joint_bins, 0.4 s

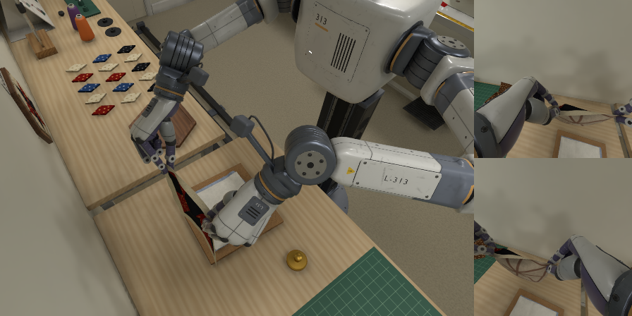R joints 68 19 -47 97 -141 85 -109, 643 -6 329, 13 46 -88, 99 -14 8, 0, tips 15 39 125, 17 52 126, 6 43 69, -10 41 61, -22 40 55. L joints 102 48 -93 101 70 -57 95, 649 145 332, 15 -55 -82, -93 -37 8, 0, tips 15 -39 124, 16 -54 125, 6 -44 65, -10 -42 58, -22 -42 52. Torso joints 737. Base. Camera 776 359 859, -39 -44 -81, -75 67 0

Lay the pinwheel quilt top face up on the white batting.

150 118 115 113 133 155 116 0 128 128 128 128 128 128 128 128 128 128 128 128 128 128 128 121 136 125 126 143 159 96 1 128 128 128 128 128 128 128 128 128 128 128 128 128 128 128 127 128 128 128
